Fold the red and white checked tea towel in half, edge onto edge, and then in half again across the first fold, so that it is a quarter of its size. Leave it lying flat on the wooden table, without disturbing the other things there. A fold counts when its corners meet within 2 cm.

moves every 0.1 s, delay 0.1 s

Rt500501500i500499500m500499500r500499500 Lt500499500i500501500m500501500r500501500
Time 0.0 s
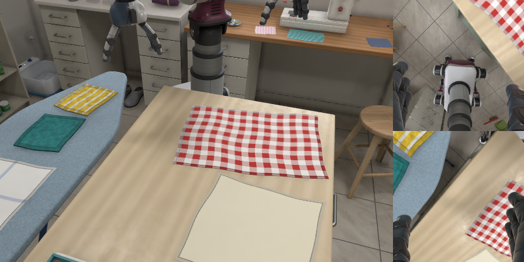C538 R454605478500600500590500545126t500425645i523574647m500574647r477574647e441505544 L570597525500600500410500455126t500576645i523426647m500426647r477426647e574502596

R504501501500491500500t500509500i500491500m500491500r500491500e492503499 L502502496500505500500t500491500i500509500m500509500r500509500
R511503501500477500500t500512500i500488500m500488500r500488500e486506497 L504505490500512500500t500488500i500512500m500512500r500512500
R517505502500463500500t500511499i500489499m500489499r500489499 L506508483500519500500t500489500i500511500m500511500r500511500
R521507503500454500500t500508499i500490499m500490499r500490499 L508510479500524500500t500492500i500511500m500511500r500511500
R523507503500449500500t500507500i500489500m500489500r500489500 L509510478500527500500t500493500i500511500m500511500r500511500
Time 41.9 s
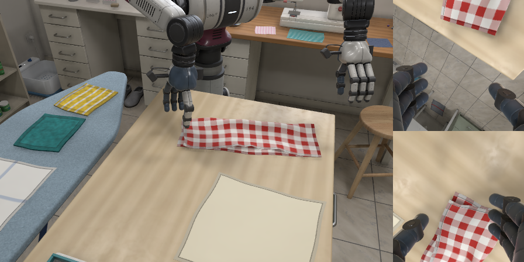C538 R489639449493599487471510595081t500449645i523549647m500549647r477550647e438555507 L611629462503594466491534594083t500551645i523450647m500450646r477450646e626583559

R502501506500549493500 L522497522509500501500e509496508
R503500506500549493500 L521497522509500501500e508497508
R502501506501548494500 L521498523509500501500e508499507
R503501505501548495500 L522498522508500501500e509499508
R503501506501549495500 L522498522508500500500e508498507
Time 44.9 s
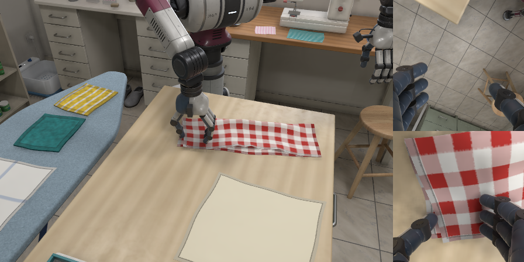C538 R498660453504600500599496489056t500462645i523537647m500536646r477536646e455554502 L637627489500600500491500600083t500551645i523450647m500450646r477450646e636580568

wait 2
R500501500
R500502500
R500503500
R500503500
Rt500500501
hold
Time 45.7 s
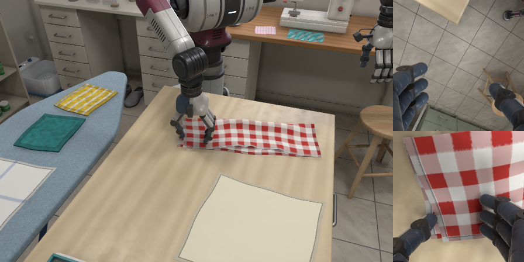C538 R499660453504600499599496489057t500462645i523537647m500536646r477537646e456555502 L637627489500600500491500600083t500551645i523450647m500450646r477450646e636580568

hold
Ri500489500m500491501r500491501
hold
Ri500490499m500490500r500491500
Rm500492499r500490499
Rr500491500
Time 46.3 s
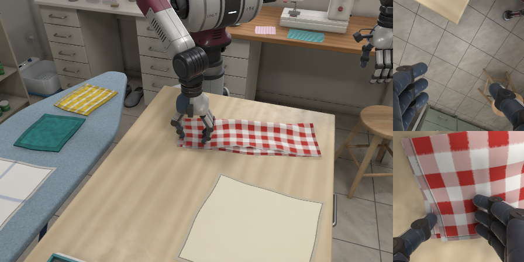C538 R499660453504600499599496489048t500461645i523526647m500528647r477529647e456554502 L637627489500600500491500600083t500551645i523450647m500450646r477450646e636580568

Ri500499500
hold
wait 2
Ri500511501m500511501r500509500
hold
Ri500510500m500510500r500509500
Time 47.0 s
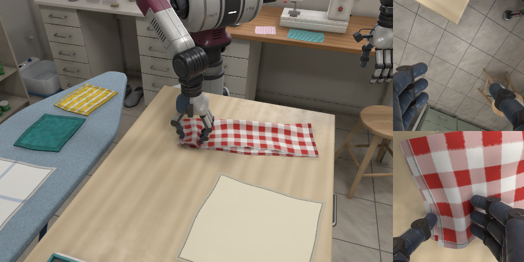C538 R499660453504600499599496489048t500462645i523530647m500528647r477525647e456554502 L637627489500600500491500600083t500551645i523450647m500450646r477450646e636580568

Ri500506500m500507500r500510500
Rr500508500
hold
hold
hold
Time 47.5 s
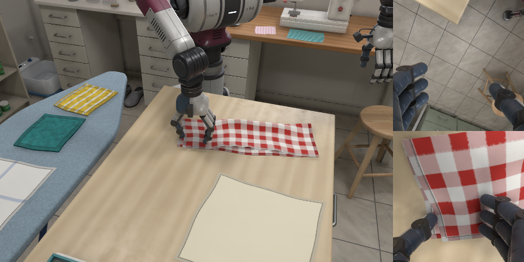C538 R499660453504600499599496489057t500462645i523538647m500537647r477536647e456554502 L637626489500600500491500600083t500551645i523450647m500450646r477450646e636580568

hold
R500495500t500491500i500507500m500508500r500510500
R500488500t500479499i500516499m500516499r500521499
R505486497500505499500t500478499i500517499m500518499r500520499
R510490495500511500500t500486499r500511499
R516494492501515501500t500495500m500506500r500503500
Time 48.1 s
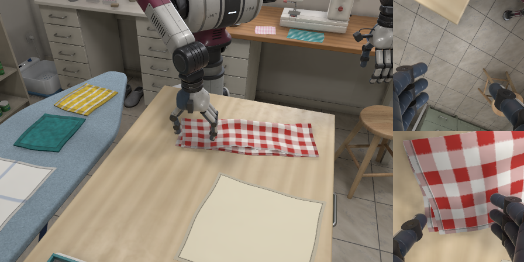C538 R500655451504600499598495481094t500443645i523554646m500554646r477556646e457552503 L637626489500600499491501600083t500551645i523450647m500450646r477450646e636580568

R518496490501516501500i500502500
R520496488501516501500
R522497488500517501500
R524500487500517501500
R524503487500516501500
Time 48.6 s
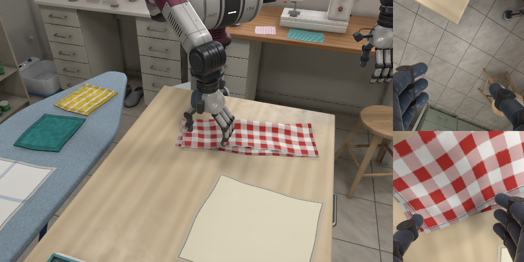C538 R511654445502600500588498453097t500442645i523556646m500556647r477556646e470555501 L637626489500600500491500600083t500551645i523450647m500450646r477450646e636580568

R520508489501514501500
R515513492500510501500
R508516495500505500500
R502514498
R499509500
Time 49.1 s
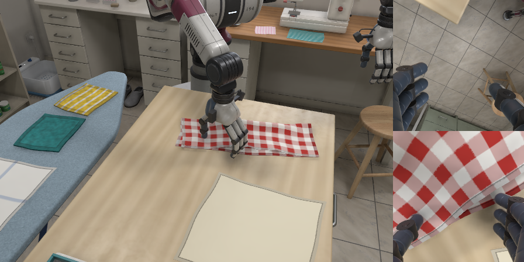C538 R518660442501600501580500440097t500442645i523556646m500556647r477556646e478561498 L637627489500600500491500600083t500551645i523450647m500450646r477450646e636580568

R500503500499500500500
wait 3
Rt500501500
R500502500
hold
R500502500
hold
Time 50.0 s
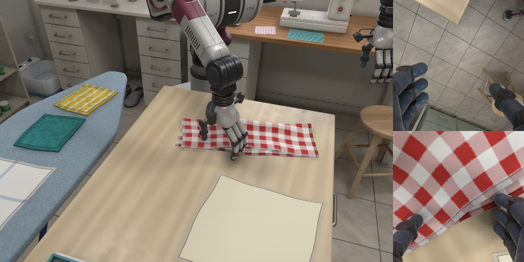C538 R518660442500600500580500440097t500442645i523556646m500556647r477556646e479561498 L637626489500600500491500600083t500551645i523450647m500450646r477450646e636580568

hold
R498503501500500500500t500492500i500509500m500508500r500508500
R496503503501500500500t500491500i500511500
R495503504t500490500i500511500
R496503503t500492499i500508499m500503500r500503500
Rt500494499i500506499
Rt500495499i500504499
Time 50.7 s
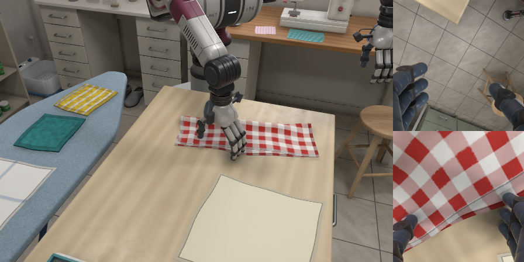C538 R516660443500600501580500440114t500433645i523567647m500565647r477565647e478560498 L637627489500600500491500600083t500551645i523450647m500450646r477450646e636580568

hold
Ri500502499
R499502500
R499501500t500497500i500503499m500501500r500501500
R499494500
R498485501500499500500t500498500
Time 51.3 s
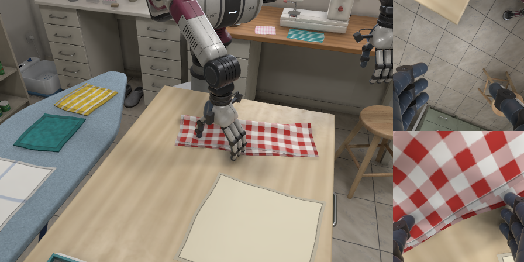C538 R516660443500600501580500440119t500429644i523568646m500566647r477566646e478560498 L637627489500600500491500600083t500551645i523450647m500450646r477450646e636580568

R492480504499494500500t500502501i500499501
R485480508499488500500t500504501i500497501
R478483511500485500500
R476486512500484499500
R475490512500484499500
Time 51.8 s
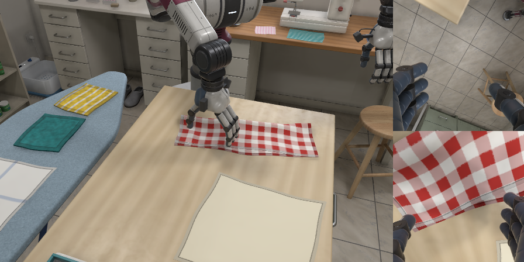C538 R508650447501600500590499457117t500431645i523567647m500566647r477566646e467552503 L637626489500600500491500600083t500551645i523450647m500450646r477450646e636580568

R474492513500484500500
R475495512500485500500
R478496511500487500500
R481497510500489500500
R484498508500490500500
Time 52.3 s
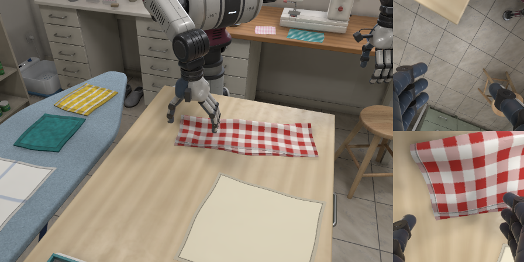C538 R496647453502600499598498481117t500431645i523567647m500566647r477566646e453548507 L637626489500600500491500600083t500551645i523450647m500450646r477450646e636580568

R490499505500494500500
hold
hold
hold
R500504500t500508500i500492500m500492500r500491500
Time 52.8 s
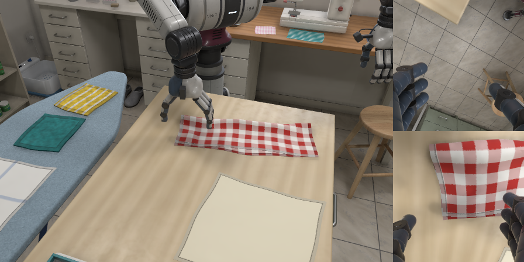C538 R493647455502600499599498487117t500431645i523567647m500566647r477566646e450548508 L637627489500600500491500600083t500551645i523450647m500450646r477450646e636580568

R500508500501500499500t500511500i500488500m500488500r500488500
R500511501t500510500i500488500m500488500r500488500
R501513500t500507500i500488500m500488500r500488500
R501514501t500506500i500488500m500488500r500488500
R500514501t500506499i500488500m500488500r500488500
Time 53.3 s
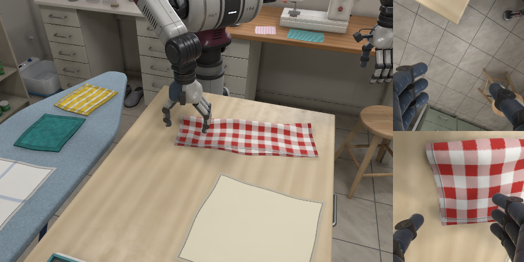C538 R494653455503600500599497487087t500444646i523549647m500548647r477548646e450550506 L637626489500600500491500600083t500551645i523450647m500450646r477450646e636580568

R500514501t500507499i500488500m500488500r500488500
R500514500t500509499i500495500m500495500r500495500
R500512500t500510500i500495500m500495500r500495500
R500510500t500511500i500496500
R500507500t500510500m500497500
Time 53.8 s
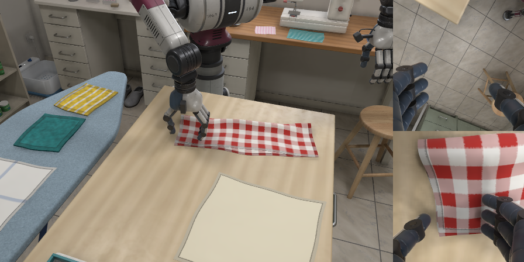C538 R494659455503600500599497487064t500455645i523538647m500538647r477537647e452553504 L637627489500600500491500600083t500551645i523450647m500450646r477450646e636580568

Rt500505500i500495500m500495500r500495500
R500500500i500499500m500499500r500499500
Rt500505500i500497500m500497500r500497500
Rt500502500i500501500m500501500r500501500
R500501500t500502500
R500502500499499500500
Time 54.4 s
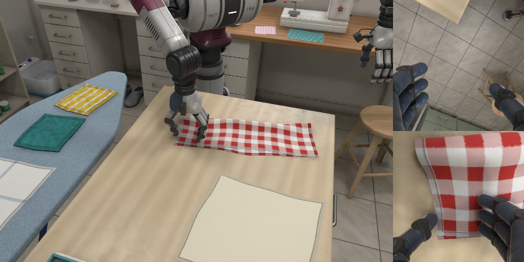C538 R494660455503600500599497487055t500462645i523535647m500535647r477535647e452553504 L637627489500600500491500600083t500551645i523450647m500450646r477450646e636580568

R500504500
R500505500
hold
R500504500
Rm500501500
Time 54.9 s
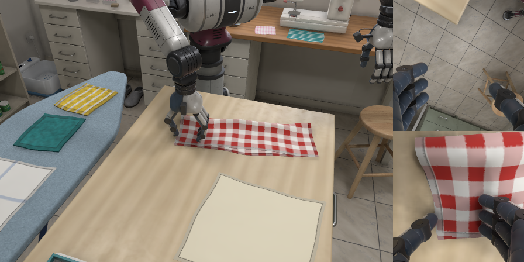C538 R494660455503600499599497487055t500462645i523535647m500535647r477535646e452553504 L637627489500600500491500600083t500551645i523450647m500450646r477450646e636580568

hold
Ri500501500
Rr500501501
hold
Rt500504500i500496500m500496500r500497500
R501503499t500505500i500495500m500495500r500495500
R503503499501501500500i500495500
R503503499t500505500i500495500m500495500r500495500
R503503500t500505500i500495500m500495500r500495500
R503503500t500505500i500495500m500495500r500495500
